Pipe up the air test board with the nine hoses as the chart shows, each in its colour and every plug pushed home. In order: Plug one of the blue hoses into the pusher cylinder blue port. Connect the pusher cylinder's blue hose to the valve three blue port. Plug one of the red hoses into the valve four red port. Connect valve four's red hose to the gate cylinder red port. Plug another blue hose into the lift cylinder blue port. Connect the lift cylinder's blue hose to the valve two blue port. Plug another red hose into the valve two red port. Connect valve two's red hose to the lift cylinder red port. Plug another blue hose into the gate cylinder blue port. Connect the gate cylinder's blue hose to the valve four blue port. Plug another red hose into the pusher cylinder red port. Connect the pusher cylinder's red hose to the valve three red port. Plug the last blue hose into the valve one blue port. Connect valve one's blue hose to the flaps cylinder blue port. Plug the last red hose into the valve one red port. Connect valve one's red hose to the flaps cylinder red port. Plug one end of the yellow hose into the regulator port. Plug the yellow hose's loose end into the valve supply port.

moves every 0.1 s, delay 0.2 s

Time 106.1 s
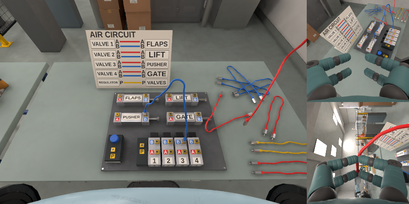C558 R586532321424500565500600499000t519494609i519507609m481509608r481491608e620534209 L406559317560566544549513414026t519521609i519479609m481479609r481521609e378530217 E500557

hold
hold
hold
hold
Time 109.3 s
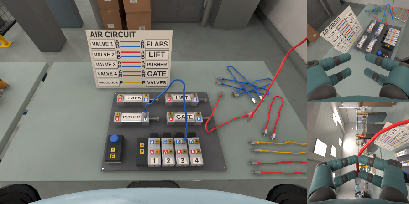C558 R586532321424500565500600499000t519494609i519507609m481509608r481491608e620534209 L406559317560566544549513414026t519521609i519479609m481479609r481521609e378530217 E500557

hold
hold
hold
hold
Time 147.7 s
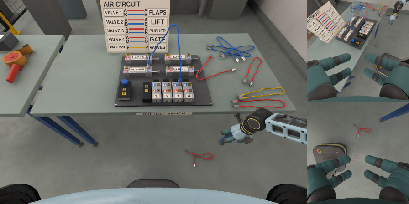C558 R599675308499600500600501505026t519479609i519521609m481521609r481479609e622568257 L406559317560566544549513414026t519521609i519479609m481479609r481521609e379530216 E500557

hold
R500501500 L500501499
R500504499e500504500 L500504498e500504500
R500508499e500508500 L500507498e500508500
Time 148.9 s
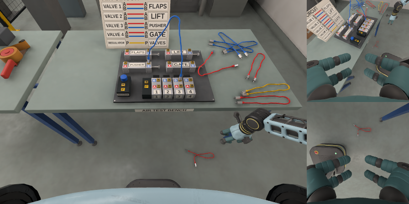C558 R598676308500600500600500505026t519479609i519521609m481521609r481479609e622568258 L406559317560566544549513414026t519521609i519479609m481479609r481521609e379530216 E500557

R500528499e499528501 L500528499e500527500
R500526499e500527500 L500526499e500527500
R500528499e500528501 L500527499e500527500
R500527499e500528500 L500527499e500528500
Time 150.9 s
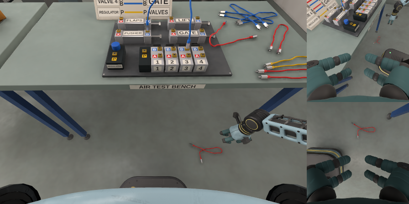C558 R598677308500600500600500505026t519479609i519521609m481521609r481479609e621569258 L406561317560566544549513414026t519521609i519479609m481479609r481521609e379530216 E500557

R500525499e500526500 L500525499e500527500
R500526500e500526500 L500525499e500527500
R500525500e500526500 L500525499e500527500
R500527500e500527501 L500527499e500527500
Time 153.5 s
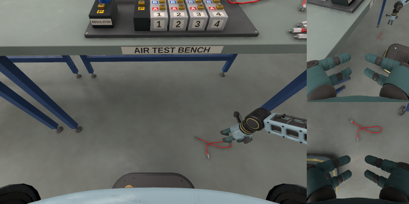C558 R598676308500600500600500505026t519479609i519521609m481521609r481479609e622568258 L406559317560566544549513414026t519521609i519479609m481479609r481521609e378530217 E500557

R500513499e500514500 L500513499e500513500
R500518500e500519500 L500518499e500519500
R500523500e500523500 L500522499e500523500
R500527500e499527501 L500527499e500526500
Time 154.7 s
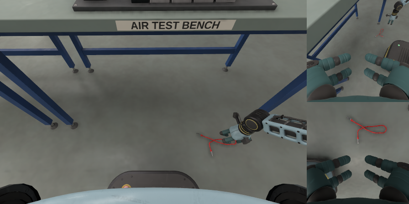C558 R598678308500600500600500505026t519479609i519521609m481521609r481479609e621568258 L406561317560566544549513414026t519521609i519479609m481479609r481521609e379529216 E500557

R500525500e500526500 L501526499e500526500
R500525500e500526500 L500525499e500526500
R500525500e500526500 L500525499e500526500
R500526500e500526500 L500525499e500526500
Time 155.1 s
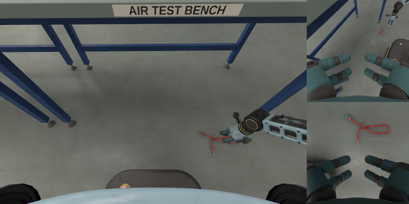C558 R598677308500600500600500505026t519479609i519521609m481521609r481479609e621568258 L406561317560566544549513414026t519521609i519479609m481479609r481521609e379529216 E500557

R500525500e500526500 L500525499e500526500
R500526499e500526500 L500526499e500526500
R500525499e500526500 L500525500e500526501
R500526499e500526500 L500526500e500526501
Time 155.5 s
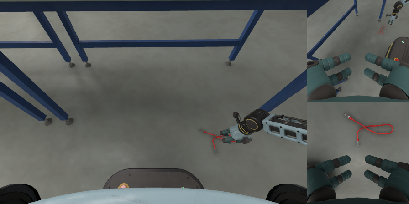C558 R598677308500600500600500505026t519479609i519521609m481521609r481479609e621568258 L406561317560566544549513414026t519521609i519479609m481479609r481521609e379529216 E500557

R500526500e500527500 L500526500e500527500
R500527500e500528500 L500527499e500527500
R500527500e500527500 L500526499e500528500
R500527500e500527500 L500526499e500527500
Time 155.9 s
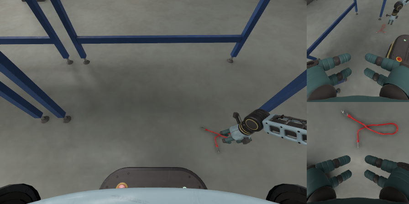C558 R598677308500600500600500505026t519479609i519521609m481521609r481479609e621568258 L406561317560566544549513414026t519521609i519479609m481479609r481521609e379529217 E500557

R500526500e500527500 L500526499e500527500
R500526500e500527500 L500526499e500527500
R500526500e500527500 L500526499e500527500
R500526500e500527500 L500526500e500527500
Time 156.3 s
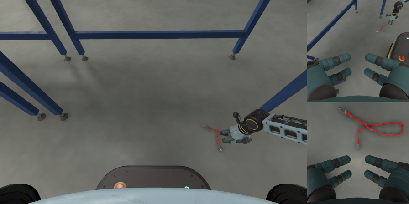C558 R598677308500600500600500505026t519479609i519521609m481521609r481479609e621568258 L406560317560566544549513414026t519521609i519479609m481479609r481521609e379529216 E500557

R500524500e501526499 L500524500e500527501
R500520500e502523498 L501520500e500526501
R500515500e501517498 L501515499e500520500
R501509500e501511499 L500509499e499513501
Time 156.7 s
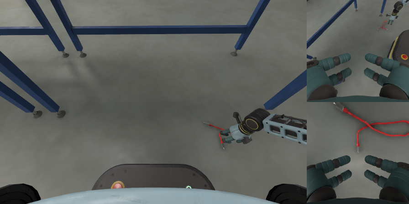C558 R598677308500600500600500505026t519479609i519521609m481521609r481479609e621568258 L405560317560566544549513414026t519521609i519479609m481479609r481521609e379529216 E500557

hold
hold
hold
R499511505
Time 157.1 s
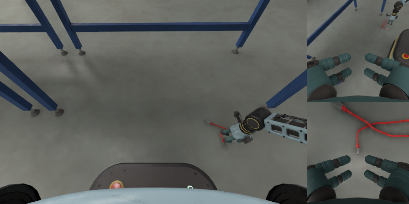C558 R599675308500600500600500505026t519479609i519521609m481521609r481479609e622568258 L406559317560566544549513414026t519521609i519479609m481479609r481521609e378530217 E500557

R499521511500499500500
R499528515
R499529516
R499529516501499499500
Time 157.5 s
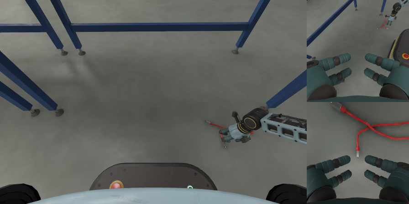C558 R598680311500600500600500506026t519479609i519521609m481521609r481479609e620570260 L406559317560566544549513414026t519521609i519479609m481479609r481521609e378530217 E500557

R499527515501498499500
R499519511
hold
R500503502501500500500
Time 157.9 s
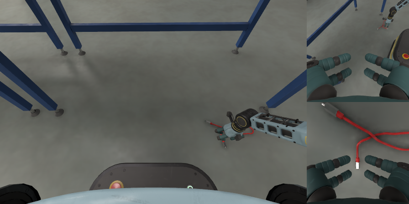C558 R598690316500600499600500507026t519479609i519521609m481521609r481479609e614578266 L406559317560566544549513414026t519521609i519479609m481479609r481521609e378530217 E500557

hold
R500500500
hold
hold
hold
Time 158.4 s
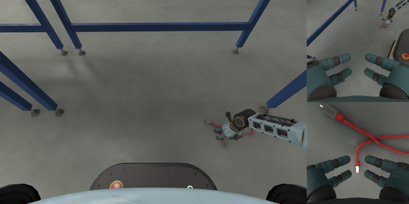C558 R598691317500600500600500507026t519479609i519521609m481521609r481479609e613580267 L406559317560566544549513414026t519521609i519479609m481479609r481521609e379530217 E500557

R500506501499500500500
R500512501
R500517501499500500500
R499518500
R499517500
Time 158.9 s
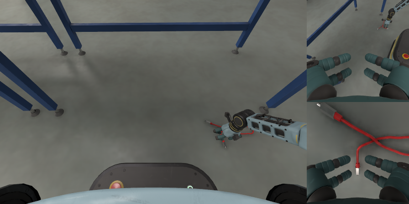C558 R598694317500600499600500507026t519479609i519521609m481521609r481479609e611581268 L406559317560566544549513414026t519521609i519479609m481479609r481521609e379530217 E500557

R500514499
R500510499
R500507500
R500506500500500500500
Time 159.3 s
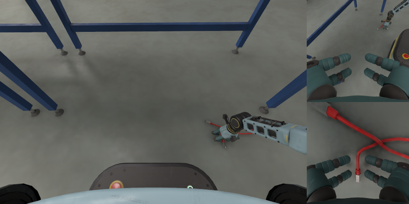C558 R598699317500600499600500507026t519479609i519521609m481521609r481479609e607585269 L406559317560566544549513414026t519521609i519479609m481479609r481521609e379530217 E500557

R500506500
R500504500
hold
Ri500500501
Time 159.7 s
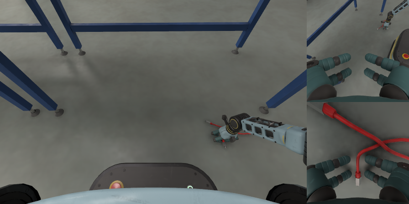C558 R598701317500600499600500507026t519479608i519521608m481521609r481479609e606587270 L406559317560566544549513414026t519521609i519479609m481479609r481521609e379530217 E500557

Rt500501501
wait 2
R500504499t500504501i500496501m500495500r500505500
hold
R500505499t500504500r500505500
Rt500505500i500496500m500495500r500505500
Ri500496500m500495500r500505500
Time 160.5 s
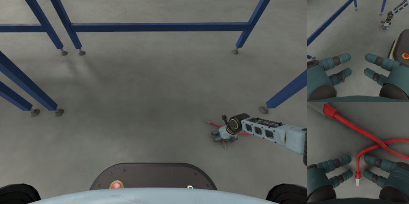C558 R598701317500600499600500507022t519481609i519519609m481518609r481482609e606587270 L406559317560566544549513414026t519521609i519479609m481479609r481521609e379530217 E500557

Rt500504501i500496501
Rt500504501i500496501m500496501r500504501
Rt500504501i500496501m500498501r500504501
Rt500504501i500496501m500501501r500499501
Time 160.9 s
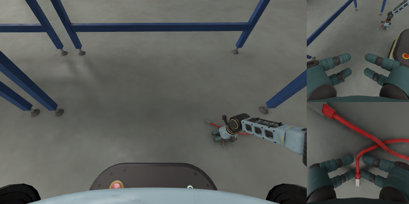C558 R598701317500600499600500507015t519485608i519516608m481513608r481487608e606587270 L406559317560566544549513414026t519521609i519479609m481479609r481521609e379530217 E500557

Rt500504501i500496501m500501500r500499500
Rt500504500i500496500
Rt500504501i500496501
Rt500504501i500496501
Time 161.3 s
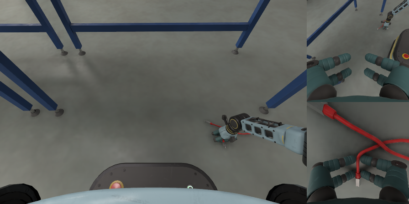C558 R598701318500600499600500507006t519490608i519512608m481513609r481488609e606587270 L406559317560566544549513414026t519521609i519479609m481479609r481521609e379530217 E500557

Rt500501501i500498501
Rt500503498i500495497m500495497r500505497
Rt500506495i500490493m500489493r500511493
Rt500509493i500486490m500486490r500514490
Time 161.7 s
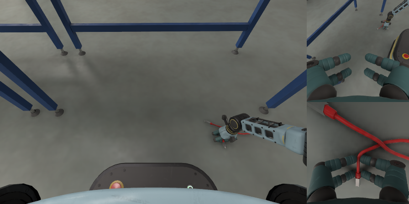C558 R598701318500600500600500507004t519491609i519511609m481514609r481487609e606587270 L406559317560566544549513414026t519521609i519479609m481479609r481521609e379530217 E500557

Ri500487491
hold
hold
R501487498
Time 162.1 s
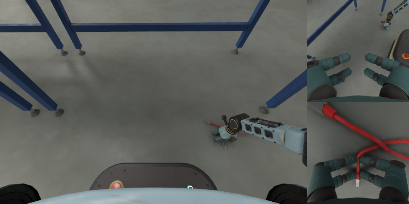C558 R598702317500600499600500507003t519491608i519510607m481511608r481490607e606587270 L406559317560566544549513414026t519521609i519479609m481479609r481521609e379530217 E500557

R501470499500499500500e520476495
R500451498504492502500e533463486
R499442496508484504500
R498438493513475506500
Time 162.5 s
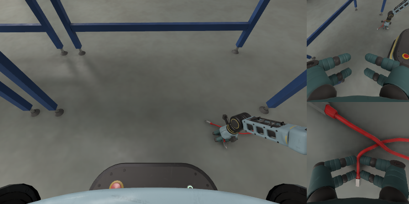C558 R598698317500600499600500508003t519491608i519510608m481511608r481490607e608584269 L406559317560566544549513414026t519521609i519479609m481479609r481521609e378530217 E500557

R497436493518468506500
R496436492521463504500
R496437491524461501500
R496437490525460498500
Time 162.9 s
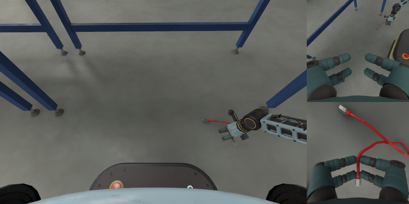C558 R598677316494599512594501533003t519491608i519510608m481511608r481490607e621569258 L406559317560566544549513414026t519521609i519479609m481479609r481521609e378530217 E500557

R496437489527459495500
R496437488529458490500
R497438487530457487500
R497439487531457483500e493459452
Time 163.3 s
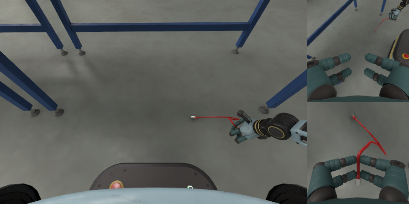C558 R596656313485592536569484570003t519492608i519510608m481511608r481490607e627554241 L406559317560566544549513414026t519521609i519479609m481479609r481521609e378530217 E500557

R499440487532457479500
R499442487533458475500i500487490
R500443488534460473500
R501446489534462470500r500511492
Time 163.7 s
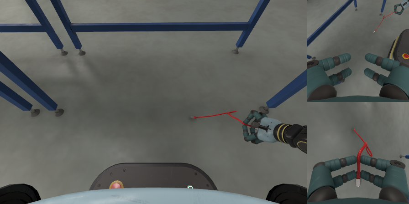C558 R596634309479579558522446581003t519492608i519510608m481511608r481490607e626539224 L406559317560566544549513414026t519521609i519479609m481479609r481521609e378530217 E500557

R502447490534464468500
R504449491535466466500
R505450492535468465500
R506451494536470464500
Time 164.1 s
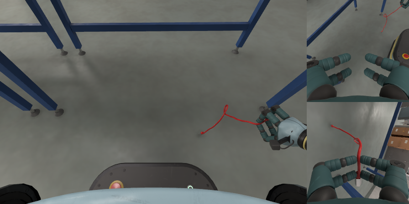C558 R596615306474561575465422552003t519492608i519510608m481511608r481490607e619529210 L406558317560566544549513414026t519521609i519479609m481479609r481521609e378530217 E500557

R506452495536472463500
R507452497537474462500
R508452498538475462500
R508452499538477462500
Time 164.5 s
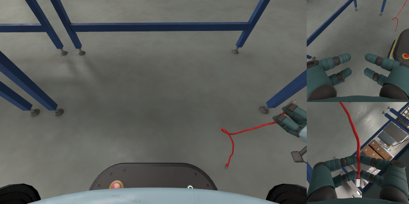C558 R598597304467541585423436501003t519492608i519510608m481511608r481490607e610529196 L406558317560566544549513414026t519521609i519479609m481479609r481521609e378530217 E500557

R508452500539478461500
R508451500539479461500
R507450500539480460500
R507449500539481460500
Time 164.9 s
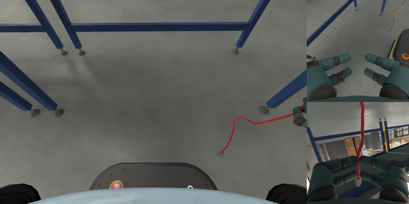C558 R600580304456521587410486458003t519492608i519510608m481511608r481490607e606537189 L406558317560566544549513414026t519521609i519479609m481479609r481521609e378530217 E500557

R507447500539482459500
R506445500538482459500
R505443500538483459500
R504441500540484461500
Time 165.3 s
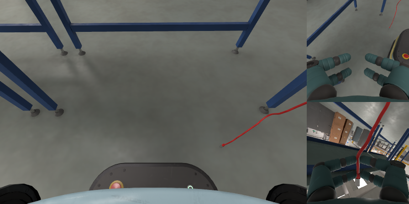C558 R603562304443507582431549447003t519492608i519510608m481511608r481490607e607547188 L406558317560566544549513414026t519521609i519479609m481479609r481521609e378530217 E500557

R503439499541485464500
R502442498538487469500
R501449497533489474500
R501466498522493484500
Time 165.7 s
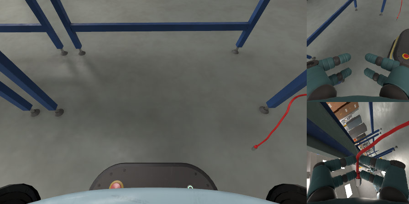C558 R604542303430504571475592471003t519492608i519510608m481511608r481490607e613554195 L405558317560566544549513414026t519521609i519479609m481479609r481521609e378530217 E500557

R500482499
hold
hold
hold
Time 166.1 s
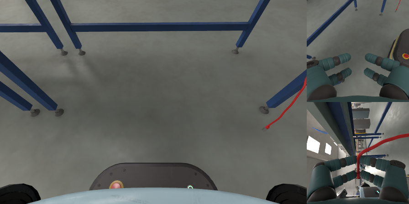C558 R604529302423502564500600498003t519492608i519510608m481511608r481490607e617556202 L405558317560566544549513414026t519521609i519479609m481479609r481521609e378530217 E500557

hold
hold
R500498499e500501500 L500498500e500496500
R500495499e500498500 L500495500e500493500
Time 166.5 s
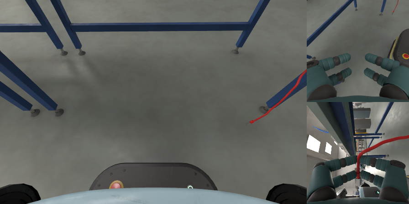C558 R604529302423501564500600499003t519492608i519510608m481511608r481490607e617557202 L405558317560566544549513414026t519521609i519479609m481479609r481521609e378530217 E500557

R500491500e500493500 L500491500e500490500
R500488500e500487500 L500488500e500487500
R500483500e500483500 L500484500e500483500
R500479500e500479499 L500479500e500479500
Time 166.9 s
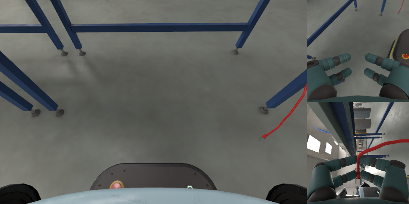C558 R604529302423501564500600499003t519492608i519510608m481511608r481490607e617557202 L406559317560566544549513414026t519521609i519479609m481479609r481521609e378530217 E500557

R500475500e500477500 L500475499e500477500
R500472500e500475500 L500472499e500475500
R500469499e501473501 L500469500e500474500
R500471499e500474500 L500471500e500474501
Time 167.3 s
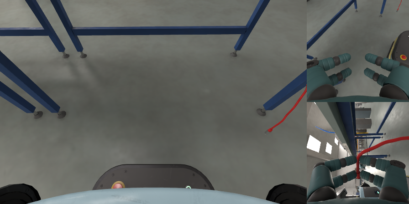C558 R604529302423501564500600499003t519492608i519510608m481511608r481490607e618557202 L406558317560566544549513414026t519521609i519479609m481479609r481521609e378530217 E500557

R500472500e500474500 L500472500e500475500
R500474500e500475500 L500474500e500475500
R500474500e500475500 L500475500e500475500
R500475499e500475500 L500475500e500475500
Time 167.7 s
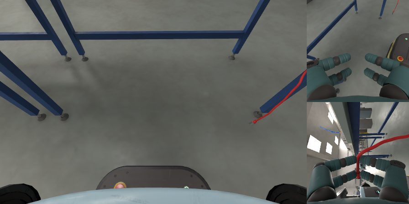C558 R604527302423501564500600499003t519492608i519510608m481511608r481490607e618557203 L406557317560566544549513414026t519521609i519479609m481479609r481521609e378530217 E500557

R500475500e500476499 L500476499e500475500
R500475500e500475500 L500475499e500475500
R500475500e500475499 L500475499e500475500
R499475499e499475499 L500475500e500475500
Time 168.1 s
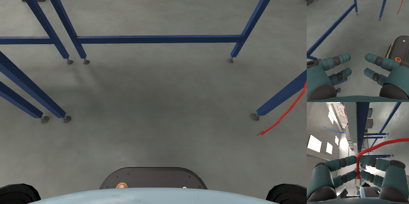C558 R604527302423501564500600499003t519492608i519510608m481511608r481490607e618557203 L406557317560566544549513414026t519521609i519479609m481479609r481521609e378530217 E500557

R499474499e500475499 L500474500e500475500
R500476500e500476500 L500476500e500476500
R500476500e500477500 L500476500e500476500
R500476500e500476500 L500477500e500476500
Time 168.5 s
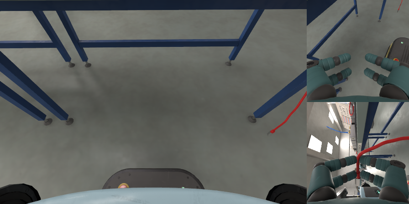C558 R604527302423501564500600499003t519492608i519510608m481511608r481490607e618557203 L406557317560566544549513414026t519521609i519479609m481479609r481521609e378530217 E500557

R500475499e500476500 L500476500e500476500
R500475499e500476500 L500475499e500476500
R500475500e500476500 L500475499e500476500
R500475500e500476500 L499475499e500476500
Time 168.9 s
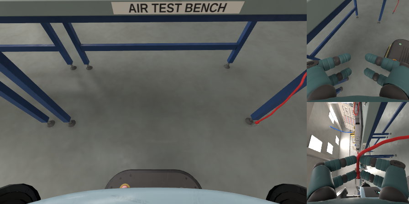C558 R604527302423501564500600499003t519492608i519510608m481511608r481490607e618557203 L406557317560566544549513414026t519521609i519479609m481479609r481521609e378530217 E500557

R500477500e500476499 L499477500e500476500
R500477500e500477499 L500476500e500476500
R500476499e500477499 L500476500e500476500
R500477499e499477499 L500477500e500477500
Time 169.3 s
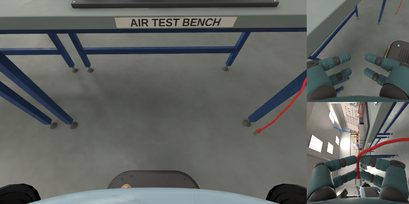C558 R604527302423501564500600499003t519492608i519510608m481511608r481490607e618557203 L406557317560566544549513414026t519521609i519479609m481479609r481521609e378530217 E500557

R500477499e500477499 L500477500e500477500
R499478500e500478500 L500479500e500478500
R499477500e500478500 L500478499e500478500
R500477500e500477500 L500477499e500477500
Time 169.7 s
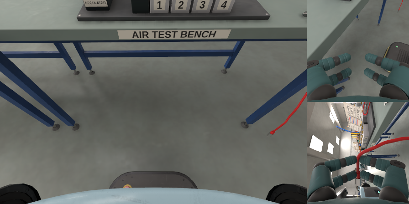C558 R604527302423501564500600499003t519492608i519510608m481511608r481490607e618557203 L406557317560566544549513414026t519521609i519479609m481479609r481521609e378530217 E500557

R500476500e500477500 L500476499e500476500
R500475500e500476500 L500475500e500476500
R500476499e500476500 L500476500e500476500
R500475499e500476500 L500475500e500476500
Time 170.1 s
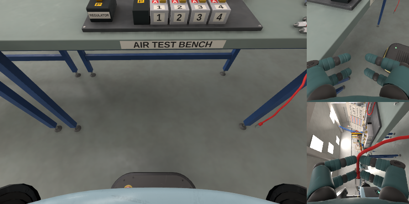C558 R604527302423501564500600499003t519492608i519510608m481511608r481490607e618557203 L406557317560566544549513414026t519521609i519479609m481479609r481521609e378530217 E500557

R500476499e499476499 L500477500e500476500
R500475500e500476500 L500475499e500476500
R500475500e500476500 L500476499e500476500
R500476500e500476500 L499476499e500476500
